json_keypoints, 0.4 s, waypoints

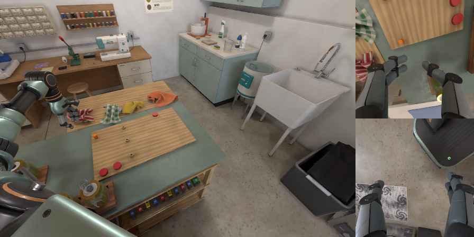R 50 -298 640, -18 -5 -98, 61 78 -14, 126, tips 0 -75 146, 12 74 147, -12 74 147. L 395 710 1084, 0 0 -100, -87 -49 0, 30, tips 0 24 145, 12 -23 146, -12 -23 146. Base. Camera 125 35 1588, 68 26 -69, 37 -93 0
{"right": {"points": [71.2, -292.9, 758.3, 5.6, -355.3, 650.9, 94.7, -241.4, 629.7], "thumb": [0.0, -74.9, 145.6], "index": [11.5, 73.7, 146.7], "middle": [-11.5, 73.7, 146.7]}, "left": {"points": [395.0, 709.6, 1203.5, 373.0, 697.5, 1083.5, 416.8, 721.9, 1083.6], "thumb": [0.0, 24.1, 145.2], "index": [11.5, -23.1, 146.3], "middle": [-11.5, -23.2, 146.4]}, "base": [0.0, 0.0, 0.000]}

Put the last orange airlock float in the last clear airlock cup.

{"right": {"points": [71.8, -294.8, 756.9, 6.1, -356.2, 649.0, 95.2, -242.2, 628.7], "index": [11.5, 73.6, 146.8], "middle": [-11.5, 73.6, 146.8]}, "left": {"points": [397.1, 708.7, 1203.5, 375.6, 696.6, 1083.5, 419.5, 720.6, 1083.6], "thumb": [0.0, 24.2, 145.2], "index": [11.5, -23.2, 146.2], "middle": [-11.5, -23.0, 146.4]}, "base": [-17.4, 65.5, -0.120]}
